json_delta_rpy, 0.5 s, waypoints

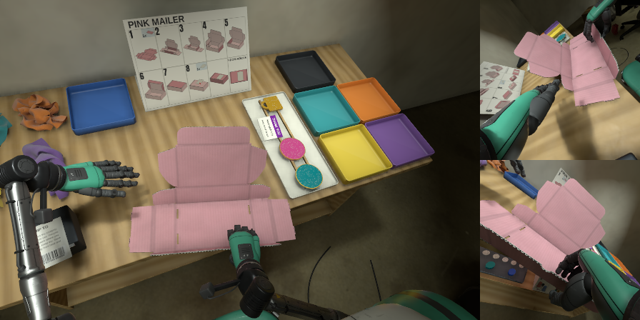R 362 -59 834, 24 -5 -97, 94 -23 24, 33, tips 15 22 125, 21 70 125, 4 71 125, -13 70 122, -27 73 109. L 579 246 904, 0 0 -100, -17 99 0, 28, tips 55 -104 74, 27 -141 100, 4 -153 102, -17 -145 97, -40 -122 86. Base. Camera 182 103 1654, 45 -29 -84, -35 -93 13

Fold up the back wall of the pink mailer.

{"right": {"position": {"x": 0.2, "y": -0.4, "z": 0.2}, "grip": 0.16, "thumb": {"thumb_x": 0.1, "thumb_y": 9.3, "thumb_z": 0.1}, "index": {"index_x": 0.0, "index_y": -10.2, "index_z": 0.0}, "middle": {"middle_x": 0.0, "middle_y": -9.8, "middle_z": 0.0}, "ring": {"ring_x": 0.0, "ring_y": -11.6, "ring_z": 0.0}, "little": {"little_x": 0.0, "little_y": -9.7, "little_z": 0.0}}, "left": {"position": {"x": -75.2, "y": 10.5, "z": -10.8}, "grip": 0.30, "thumb": {"thumb_x": -0.3, "thumb_y": 0.0, "thumb_z": 0.2}, "index": {"index_x": -0.3, "index_y": -2.3, "index_z": -3.3}, "middle": {"middle_x": -0.1, "middle_y": 0.5, "middle_z": 0.3}, "little": {"little_x": 0.0, "little_y": -0.1, "little_z": -0.1}}, "base": {"forward": 0.0, "left": -0.1, "turn_left": 0.0}}
